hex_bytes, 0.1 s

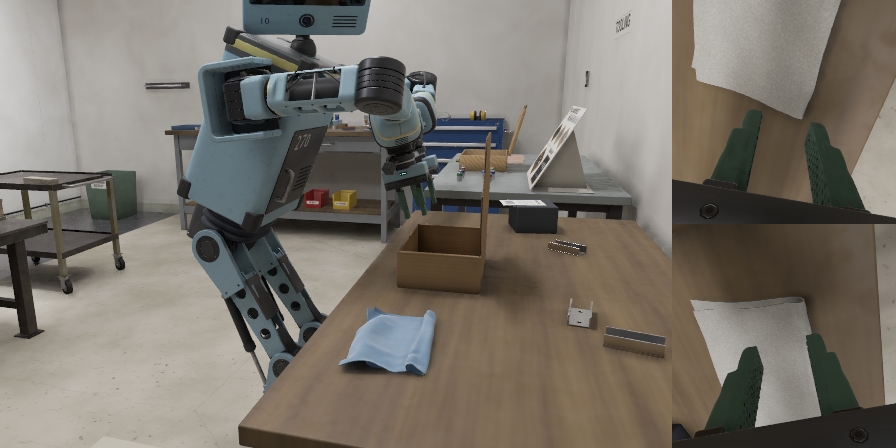R 201 298 1385, 25 96 -8, -92 27 30, 34. L 253 299 1541, 26 96 -8, -92 27 30, 34. Base. Camera 378, 0 23 97, 100 1 0

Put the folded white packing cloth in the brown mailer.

7FD7D47FB76D7FD800A5F7FF7D07FD75C80C7FDA64800800800
